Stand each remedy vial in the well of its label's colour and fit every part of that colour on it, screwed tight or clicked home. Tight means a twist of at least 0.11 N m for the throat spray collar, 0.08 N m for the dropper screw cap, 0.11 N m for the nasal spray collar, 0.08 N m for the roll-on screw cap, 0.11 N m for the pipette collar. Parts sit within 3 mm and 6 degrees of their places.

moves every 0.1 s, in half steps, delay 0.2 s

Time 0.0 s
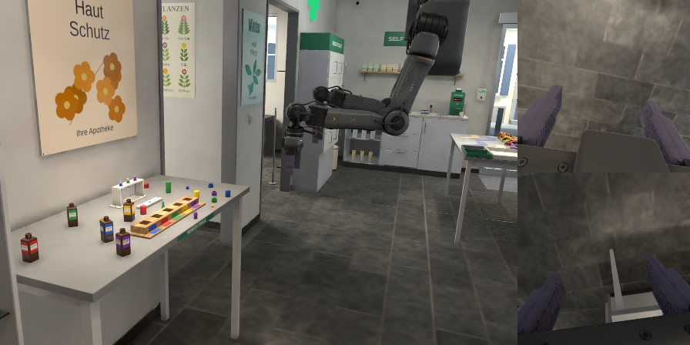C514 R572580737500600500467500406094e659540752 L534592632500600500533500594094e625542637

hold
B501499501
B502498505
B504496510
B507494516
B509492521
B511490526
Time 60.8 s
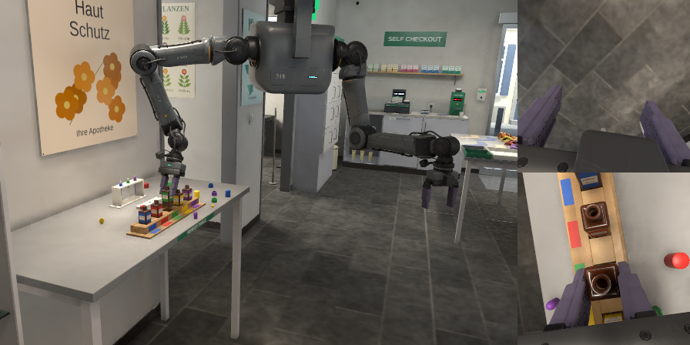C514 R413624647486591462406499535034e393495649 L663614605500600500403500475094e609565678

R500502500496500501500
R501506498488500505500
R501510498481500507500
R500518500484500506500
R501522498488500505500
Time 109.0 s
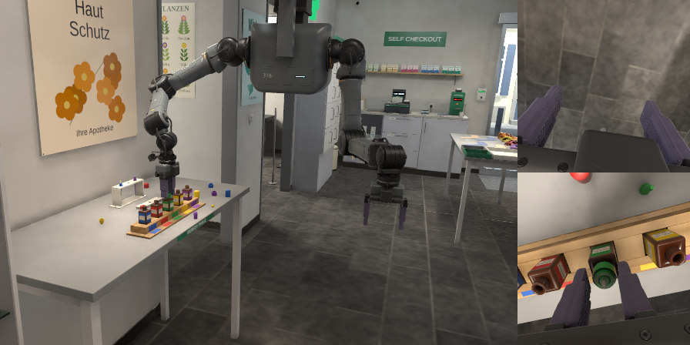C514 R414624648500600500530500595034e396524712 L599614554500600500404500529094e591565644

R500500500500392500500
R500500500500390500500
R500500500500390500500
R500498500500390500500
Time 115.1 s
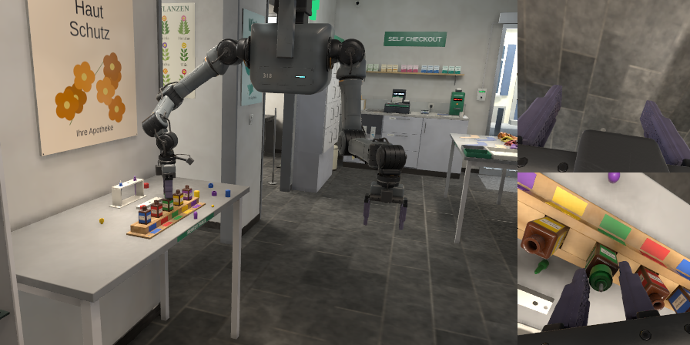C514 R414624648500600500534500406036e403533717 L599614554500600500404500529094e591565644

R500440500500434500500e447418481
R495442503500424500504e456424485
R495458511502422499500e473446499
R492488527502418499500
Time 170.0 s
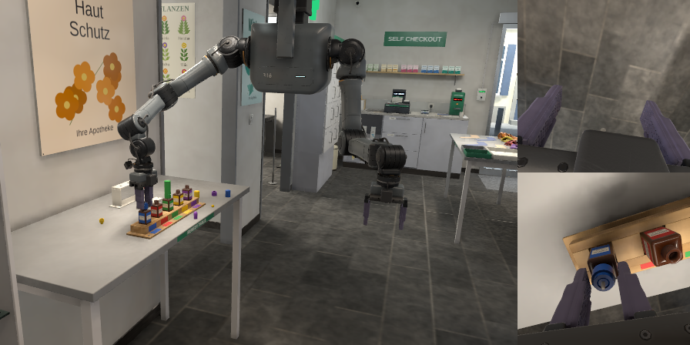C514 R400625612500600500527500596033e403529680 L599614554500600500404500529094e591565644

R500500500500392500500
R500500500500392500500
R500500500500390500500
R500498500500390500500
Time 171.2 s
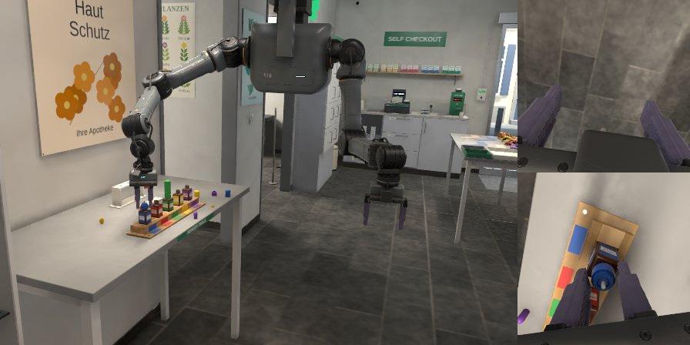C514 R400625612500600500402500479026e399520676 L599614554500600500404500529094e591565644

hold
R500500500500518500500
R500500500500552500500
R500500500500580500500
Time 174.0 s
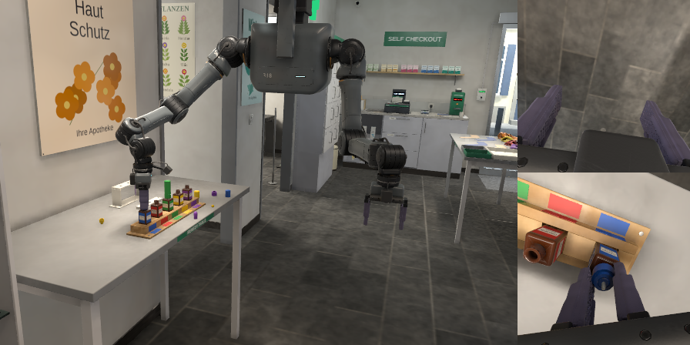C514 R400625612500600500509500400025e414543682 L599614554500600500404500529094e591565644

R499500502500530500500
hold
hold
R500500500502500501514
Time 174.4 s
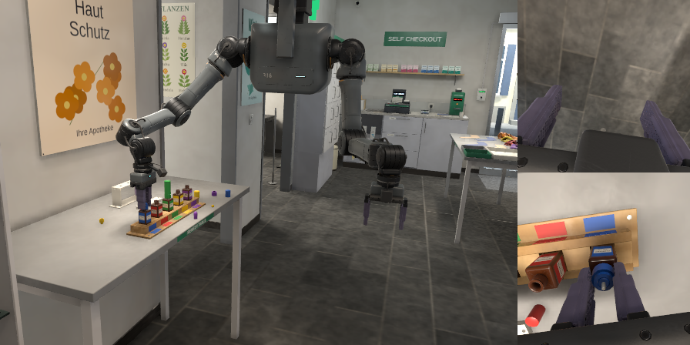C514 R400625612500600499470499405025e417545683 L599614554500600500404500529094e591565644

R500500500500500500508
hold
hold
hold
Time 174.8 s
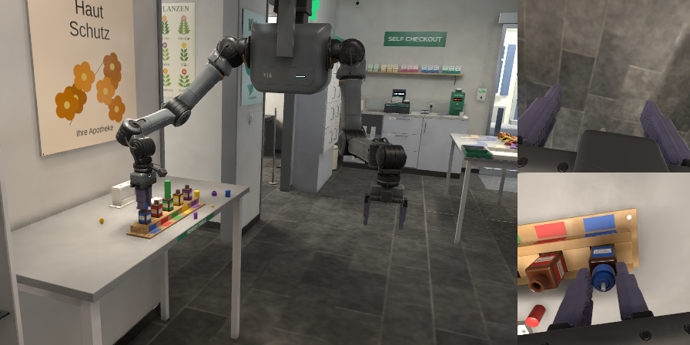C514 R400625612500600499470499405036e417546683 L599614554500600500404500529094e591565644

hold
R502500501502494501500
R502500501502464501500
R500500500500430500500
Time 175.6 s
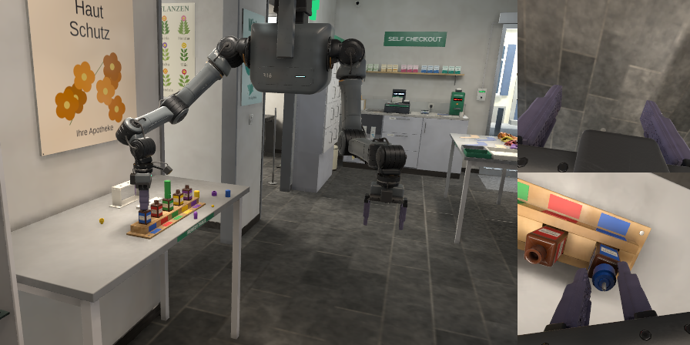C514 R400625612499600500528500404033e414543683 L599615554500600500404500529094e591565644

R500500500500386500500
R500498500500386500500
R500500500500386500500
R500500500500386500500
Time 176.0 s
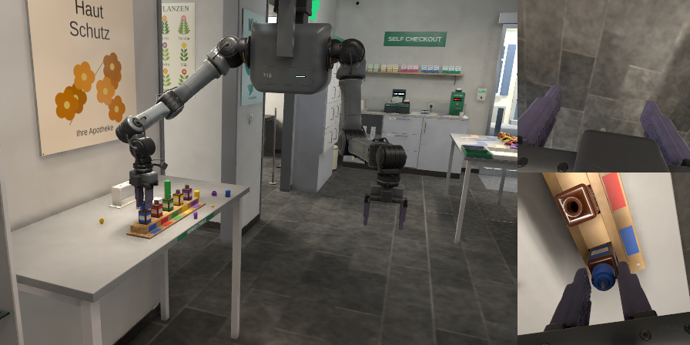C514 R400625612500600500592500460033e410539682 L599614554500600500404500529094e591565644

R500500500500386500500
R500498500500386500500
R500498500500386500500
R500500500500386500500
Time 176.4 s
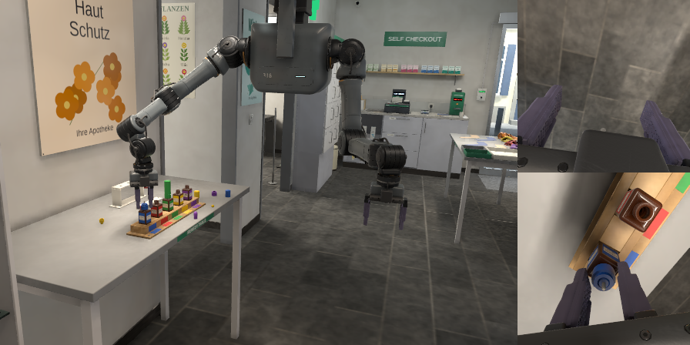C514 R400625612500600500590500544033e406534681 L599614554500600500404500529094e591565644

R500500500500386500500
R500500500500386500500
R498498499500386500500
R500500500500386500500
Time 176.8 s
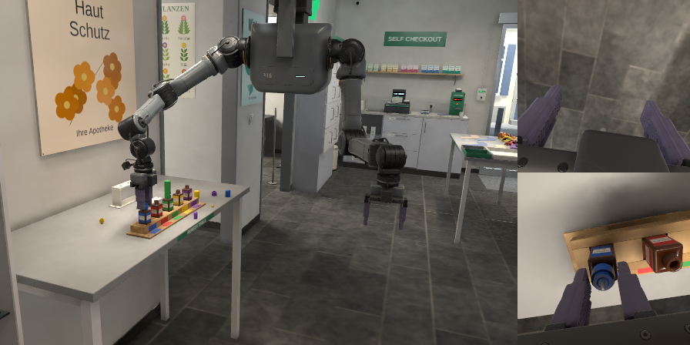C514 R400625612500600500513500599033e403529680 L599614554500600500404500529094e591565644

R500500500500386500500
R500500500500386500500
R500498500500386500500
R500500500500386500500
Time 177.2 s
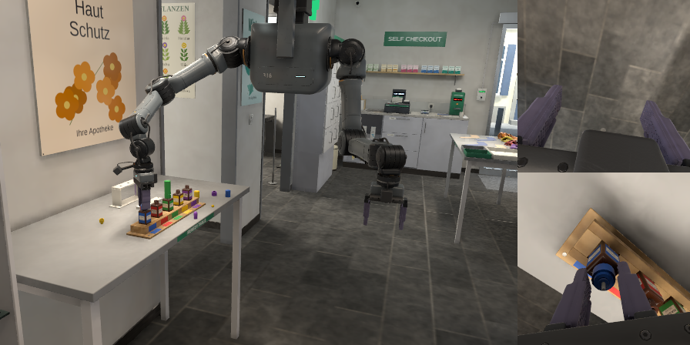C514 R400625612500600500432500573033e401525678 L599614554500600500404500529094e591565644

R500500500500386500500
R500500500500386500500
R500498500500396500500
R500498500500416500494
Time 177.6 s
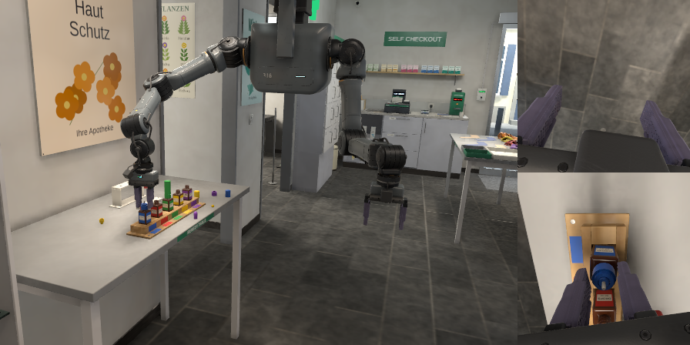C514 R400625612500600500400500506033e400522677 L599614554500600500404500529094e591565644

R500500500500450500500
hold
hold
R500500500500500500494
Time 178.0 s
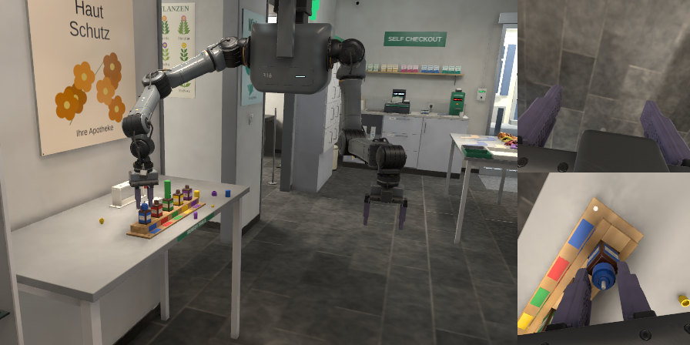C514 R400625612500600500410500456027e399519676 L599614554500600500404500529094e591565644

hold
R500500500500506500500
R500500500500536500500
R500500500500568500494
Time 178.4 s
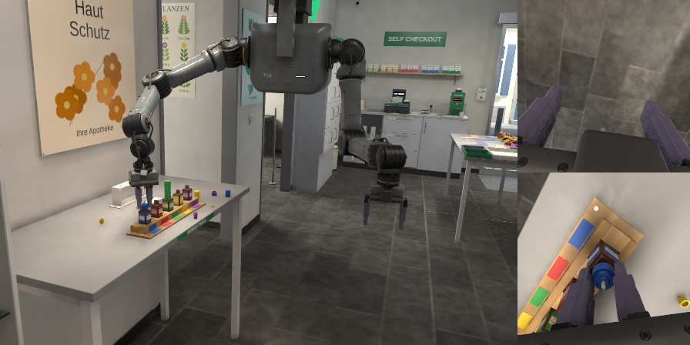C514 R400625612500600500410500457025e399519676 L599614554500600500404500529094e591565644

R500500500500590500500
R500500500500604500500
R500500500500608500500
R500500500500610500500
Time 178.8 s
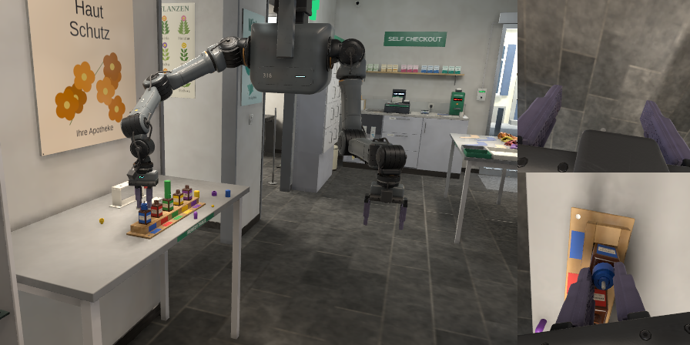C514 R400625612500600500400500509025e399521677 L599614554500600500404500529094e591565644

R500500500500610500500
R500500500500608500500
R500500500500610500500
R500500500500610500500
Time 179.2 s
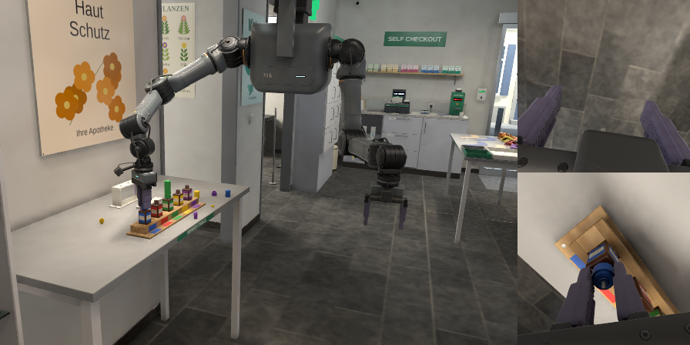C514 R400625612500600500449500586025e401526679 L599614554500600500404500529094e591565644

R500500500500608500500
R500500500500608500500
R500500500500610500500
R500500500500610500500
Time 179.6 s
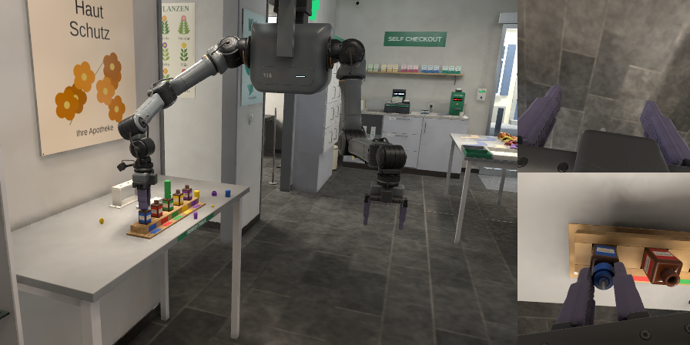C514 R400625612500600500530500596025e403530680 L599614554500600500404500529094e591565644

R500500500500608500500
R500500500500608500500
R500500500500610500500
R499500502500610500500
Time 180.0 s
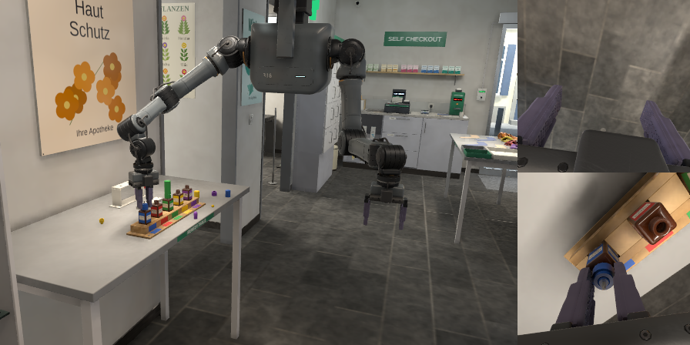C514 R400625612500600500590500543025e406534682 L599614554500600500404500529094e591565644

R500500500501610498500
R500502500501612498500
R500502500500612500500
R500502500500610500500
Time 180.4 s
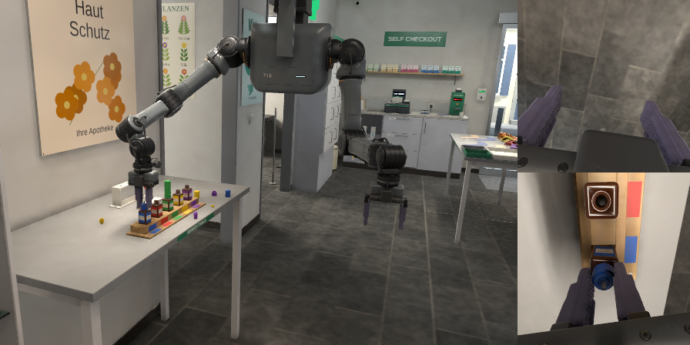C514 R400625612500600500592500461024e409538682 L599614554500600500404500529094e591565644

R500502500500610500500
R500502500500608500500
R500502500500598500500
R500500500500582500515
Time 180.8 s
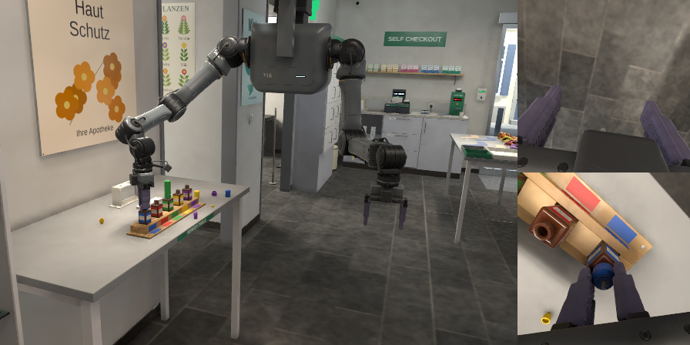C514 R400625612500600500543500410025e412541682 L599614554500600500404500529094e591565644

R502500501500550500510
hold
hold
hold
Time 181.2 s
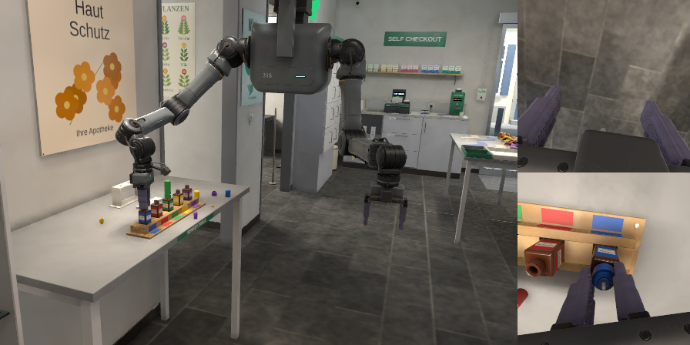C514 R400625612500600500495500400025e415544682 L599614554500600500404500529094e591565644

hold
R498500499
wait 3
Re487490501
Re477480502
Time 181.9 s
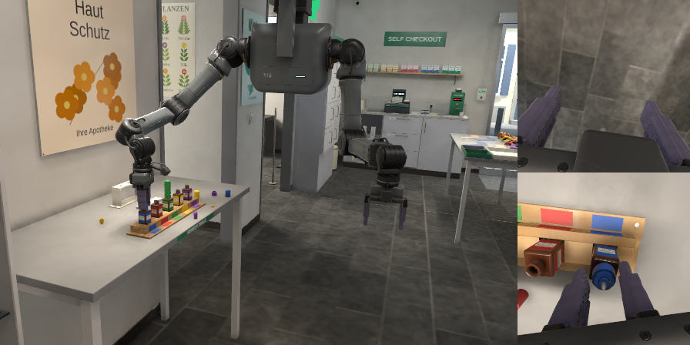C514 R400625612500600500495500400035e415544682 L599614554500600500404500529094e591565644

Re475474499
Re475472499
Re476472497
Re476472495
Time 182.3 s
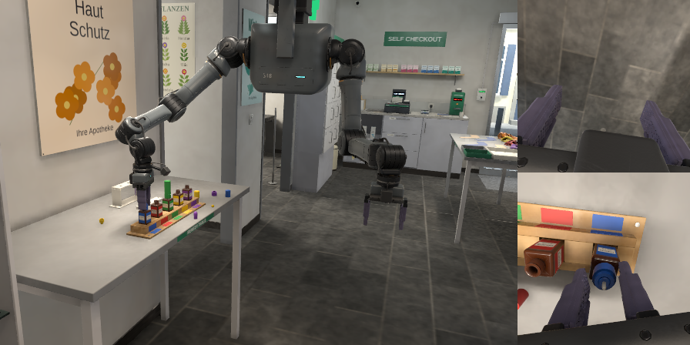C514 R400625612500600500495500400035e410539682 L599614554500600500404500529094e591565644

Re478470496
Re481472494
Re485478496
hold
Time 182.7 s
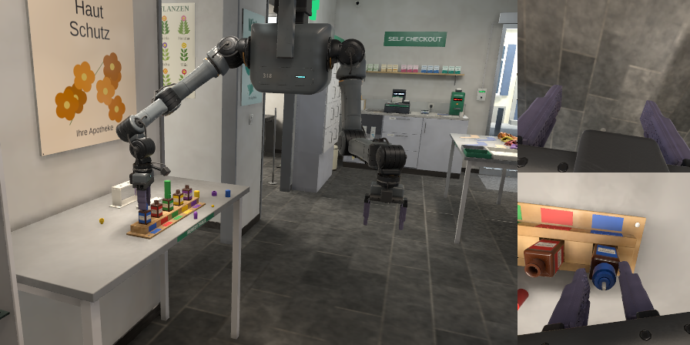C514 R400625612500600500495500400035e406534681 L599614554500600500404500529094e591565644

hold
hold
R500488500
R501474502500498500494
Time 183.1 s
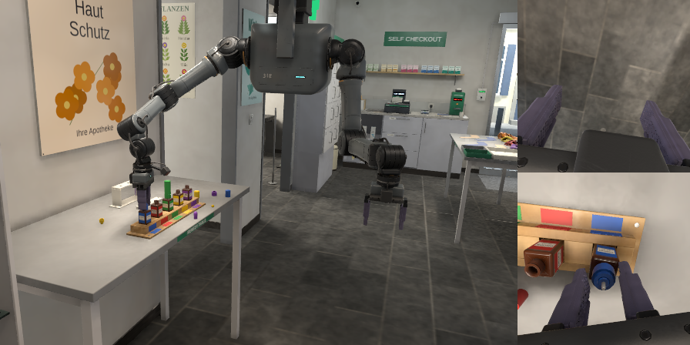C514 R400625612500600500495500400035e404531681 L599614554500600500404500529094e591565644

R500458515500496500500
R503450532500490500500
R507454562500476500500
R510462588500462500500
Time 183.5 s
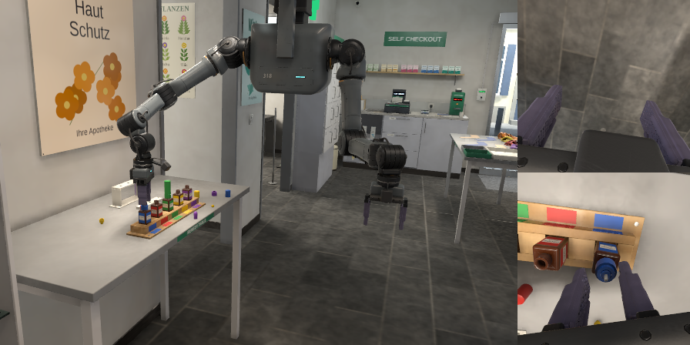C514 R400618614500600500497500400029e401528686 L599614554500600500404500529094e591565644

R512468603500450500500
R511472605501440498500
R511476605502434499500
R511482605500432500500
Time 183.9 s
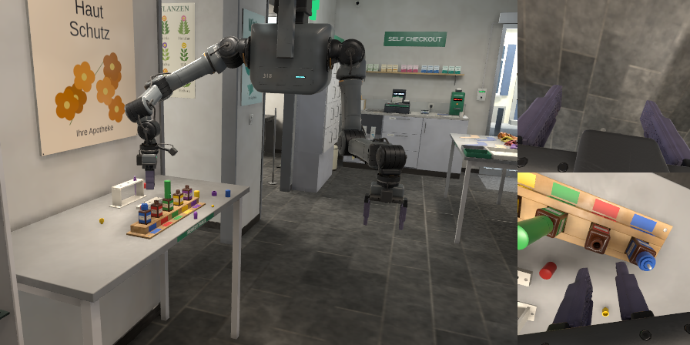C514 R402609633499600499529500404029e393518705 L599614554500600500404500529094e591565644

R513496608501430498500
R513510608501430498500
R514522604501432498500
R512528603500432500500
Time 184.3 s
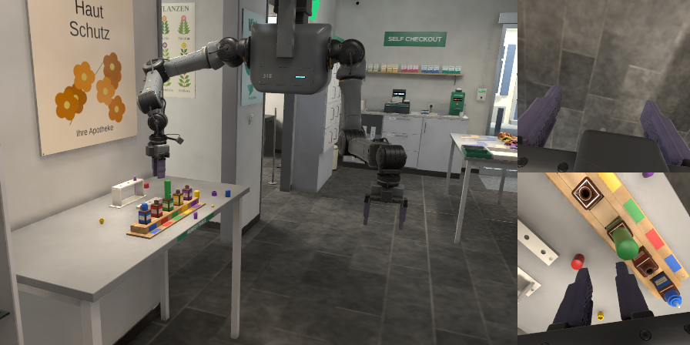C514 R405607657500600500573500432029e389499720 L599615554500600500404500529094e591565644

R512532603500432500500
R512532603500432500500
R512532603500432500500
R512532603500432500500
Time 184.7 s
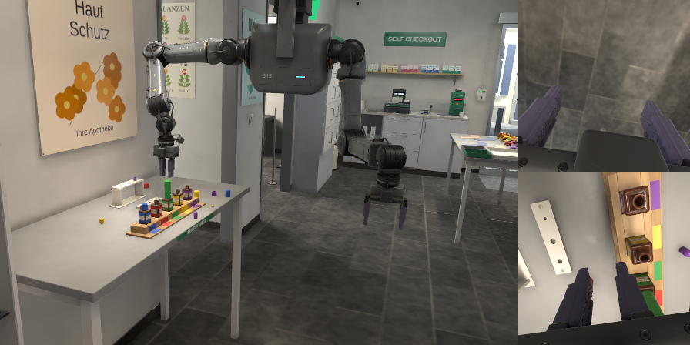C514 R408613677500600500596500471029e388488724 L599614554500600500404500529094e591565644

R510534603500432500500
R510534603498432499500
R512532603500430500500
R512532603500430500500
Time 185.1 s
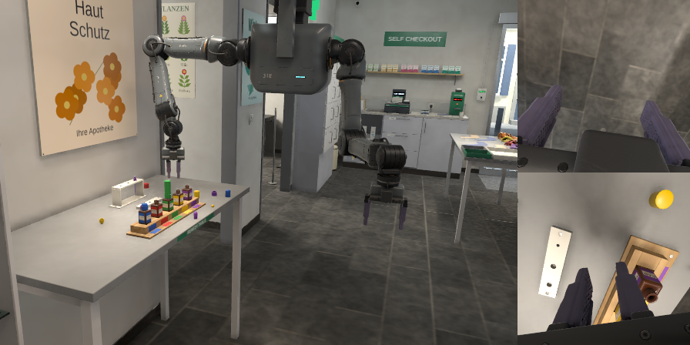C514 R410621703500600500596500529029e388482725 L599614554500600500404500529094e591565644

R512534603500432500500
R512532603500434500500
R514532604500442500500
R512534601500452500500
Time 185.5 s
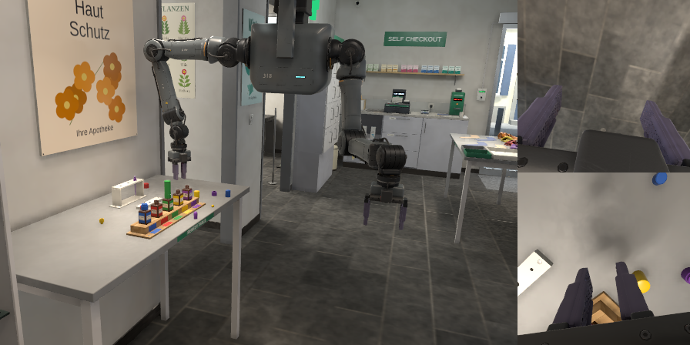C514 R413627723500600500573500569029e389485727 L599614554500600500404500529094e591565644

R511534593500466500500
R509532577500480500500
R506528550500490500500
R503524526
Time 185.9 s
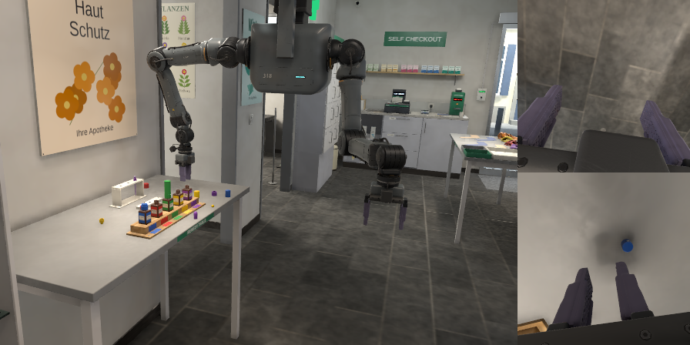C514 R415635745500600500543500590029e391494732 L599614554500600500404500529094e591565644

R502514509
hold
hold
hold
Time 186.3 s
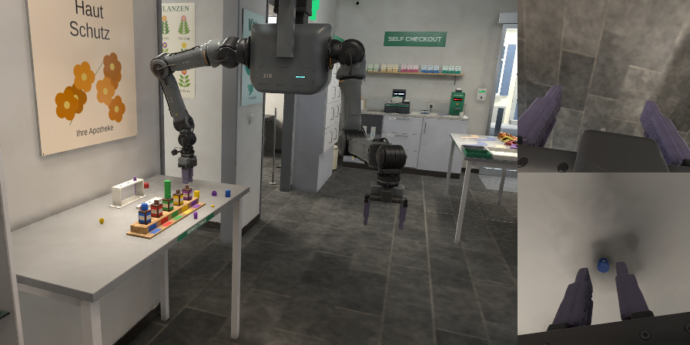C514 R416640753500600500539500592029e393500735 L599614554500600500404500529094e591565644

R500500500500496500500
R498502499500490500500
R500504500500478500500
R500504500500466500500
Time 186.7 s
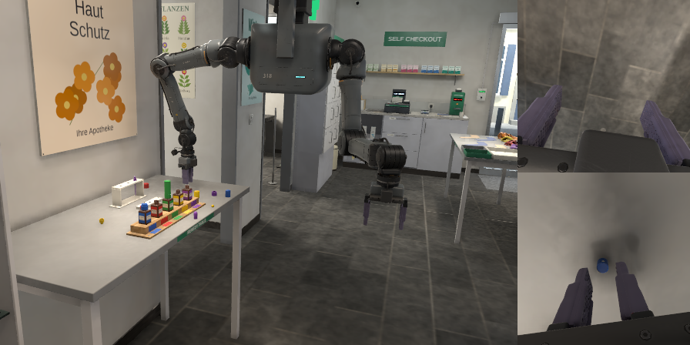C514 R416640753500600500537500593029e393500735 L599614554500600500404500529094e591565644

R500502500500460500500
R500502500500460500500
R500502500500462500500
R500502500500462500500
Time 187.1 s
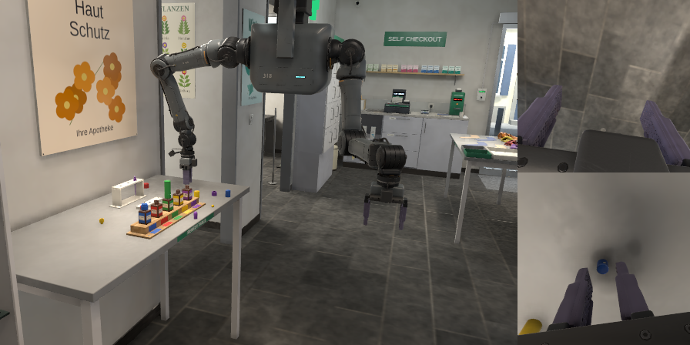C514 R416641753500600500512500599029e393500736 L599614554500600500404500529094e591565644

R500502500500462500500
R500502500500464500500
R500502500500464500500
R500502500500464500500
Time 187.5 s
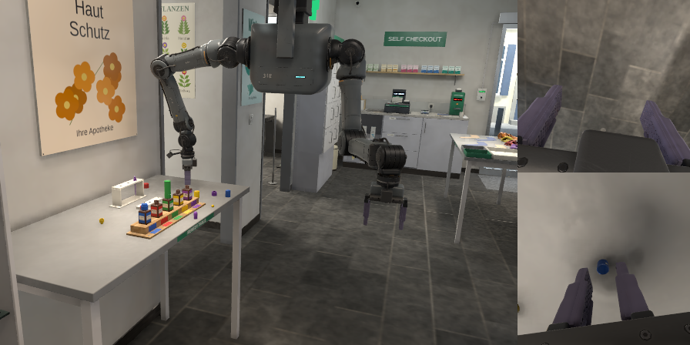C514 R416641753500600500479500598029e393501736 L599614554500600500404500529094e591565644

R500502500500464500500
R500502500500464500500
R500502500500462500500
R498502499500462500500
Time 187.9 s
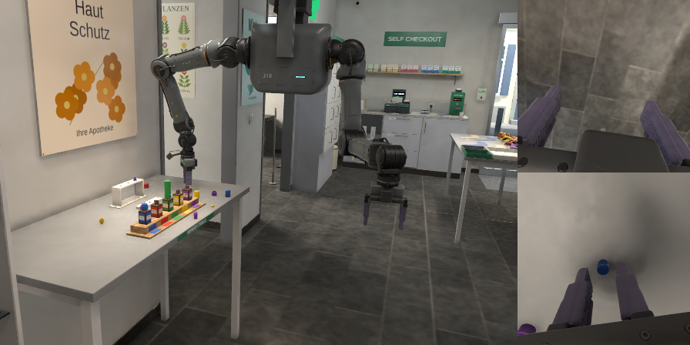C514 R416642753500600500456500590029e394501736 L599614554500600500404500529094e591565644

R498502499500464500500
R500502500500464500500
R502502501500462500500
R500502500500462500500
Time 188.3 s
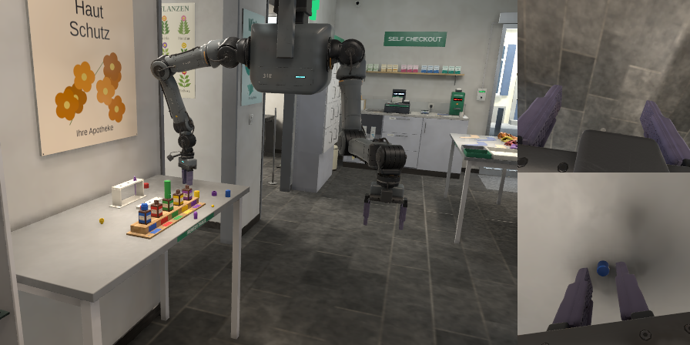C514 R416642753500600500430500571029e394502736 L599614554500600500404500529094e591565644

R500502500500460500500
R500504500500460500500
R500512500500470500500
R498520499500482500500
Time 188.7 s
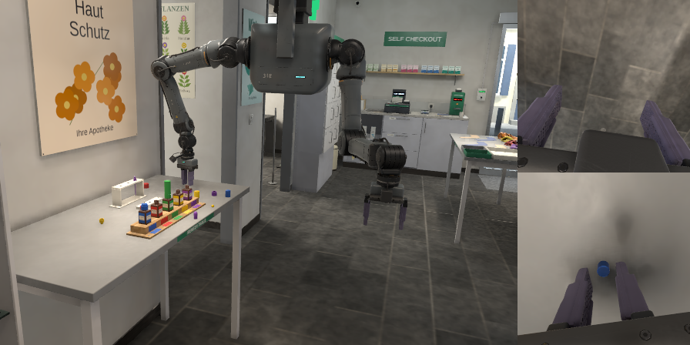C514 R416643753500600500413500550029e394502736 L599614554500600500404500529094e591565644

R498520499
R500518500500498500500
hold
hold
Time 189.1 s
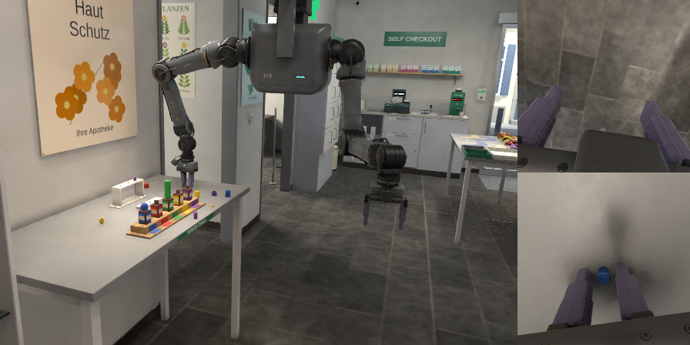C514 R416646753500600500408500539029e395505736 L599614554500600500404500529094e591565644

hold
R500500500500500500471
hold
hold
hold
